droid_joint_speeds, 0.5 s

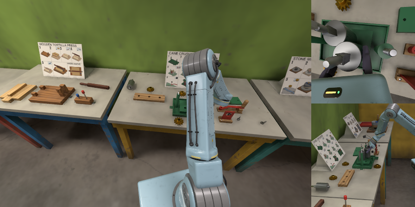R joints 7 45 -43 116 -55 -60 -109, 545 -287 103, 67 -1 -75, -3 -100 -1, 55. Torso joints 506. Base. Camera 19 166 695, 69 -16 -71, -22 -97 0

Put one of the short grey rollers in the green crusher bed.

[0.02, 0.05, 0.03, 0.00, 0.07, -0.02, -0.06, 0.37, 0.000, 0.000, 0.000, 0.000]
